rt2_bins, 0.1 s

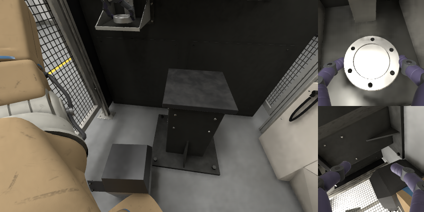R 435 -80 251, 36 90 -23, -50 -2 -87, 66, tips 0 -42 146, 0 41 146. L 490 736 744, 52 44 -73, 64 -77 -1, 81, tips 0 50 146, 0 -48 146. Head 53 44. Camera 197 67 865, 43 57 -70, 80 -60 0

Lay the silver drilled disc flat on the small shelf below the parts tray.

0 128 128 128 128 128 128 121 128 128 128 128 128 128 128 128 128 128 128 128 121 128 128 128 128 128 128 128 128
